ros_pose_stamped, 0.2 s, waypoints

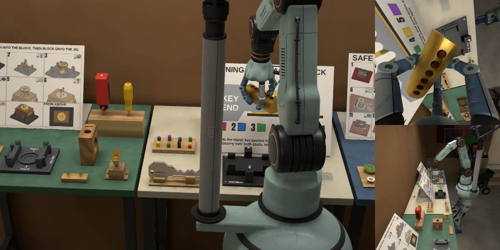R 402 76 221, 0 0 -100, -64 77 0, 45, tips 0 -47 147, 19 11 146, -19 11 145. Base. Camera -1268 193 1163, 85 5 -53, 7 -100 1
pose: {position: {x: 0.4023, y: 0.0756, z: 0.2211}, orientation: {x: 0.338, y: -0.941, z: -0.001, w: 0.001}}
gripper: {position: 0.0448}
thumb: {thumb_x: 0.0000, thumb_y: -0.0470, thumb_z: 0.1467}
index: {index_x: 0.0192, index_y: 0.0108, index_z: 0.1462}
middle: {middle_x: -0.0193, middle_y: 0.0110, middle_z: 0.1453}
base: {forward: 0.0000, left: 0.0000, turn_left: 0.000}

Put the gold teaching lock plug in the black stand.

pose: {position: {x: 0.3863, y: 0.0785, z: 0.2081}, orientation: {x: 0.411, y: -0.912, z: -0.001, w: 0.001}}
gripper: {position: 0.0300}
thumb: {thumb_x: 0.0000, thumb_y: -0.0403, thumb_z: 0.1459}
index: {index_x: 0.0173, index_y: 0.0057, index_z: 0.1447}
middle: {middle_x: -0.0173, middle_y: 0.0058, middle_z: 0.1438}
base: {forward: -0.0001, left: 0.0001, turn_left: 0.000}
